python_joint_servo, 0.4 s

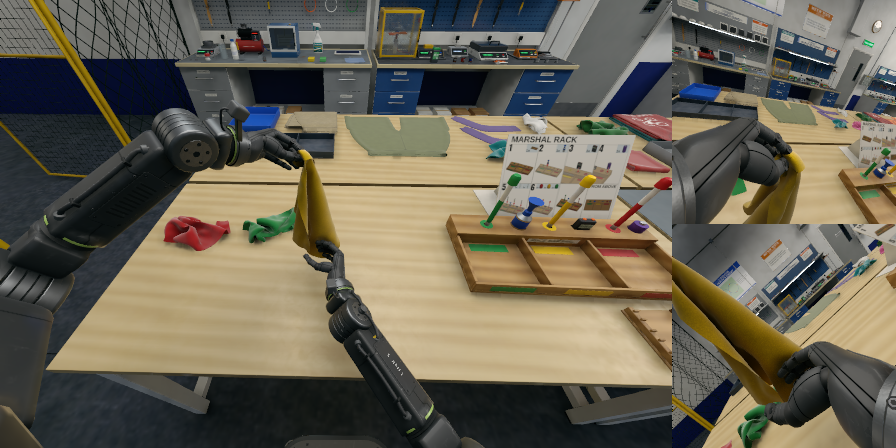R joints 3 1 -36 100 -51 -24 139, 529 57 142, 59 81 -8, 81 -59 0, 35, tips 13 15 104, 18 63 106, 3 64 105, -11 64 102, -24 66 92. L joints 68 46 -53 108 69 -53 80, 576 71 378, 5 -82 -57, -100 -7 0, 0, tips 10 -45 99, 20 -43 104, 3 -52 105, -11 -44 102, -23 -46 92. Torso joints 763. Base. Head 0 45. Camera 135 1 635, 71 0 -71, 0 -100 0
right.servo_j([0.047, 0.018, -0.620, 1.737, -0.889, -0.418, 2.431])
right.gripper.move(0.035)
right.move_thumb(0.013, 0.015, 0.104)
right.move_index(0.018, 0.063, 0.106)
right.move_middle(0.003, 0.064, 0.105)
right.move_ring(-0.011, 0.064, 0.102)
right.move_little(-0.024, 0.066, 0.092)
left.servo_j([1.193, 0.810, -0.921, 1.883, 1.205, -0.918, 1.399])
left.gripper.move(0.000)
left.move_thumb(0.010, -0.045, 0.099)
left.move_index(0.020, -0.043, 0.104)
left.move_middle(0.003, -0.052, 0.105)
left.move_ring(-0.011, -0.044, 0.102)
left.move_little(-0.023, -0.046, 0.092)
torso.move(0.763)
base.move(0.000, 0.000, 0.000)
head.move(-0.001, 0.786)

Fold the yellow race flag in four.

right.servo_j([0.113, -0.033, -0.646, 1.649, -0.927, -0.440, 2.464])
right.gripper.move(0.036)
right.move_thumb(0.013, 0.015, 0.105)
right.move_middle(0.004, 0.064, 0.106)
right.move_ring(-0.010, 0.064, 0.102)
left.servo_j([1.193, 0.810, -0.921, 1.883, 1.205, -0.917, 1.400])
left.move_thumb(0.016, -0.064, 0.087)
left.move_index(0.016, -0.031, 0.097)
left.move_middle(0.004, -0.042, 0.101)
left.move_ring(-0.011, -0.045, 0.102)
left.move_little(-0.023, -0.045, 0.092)
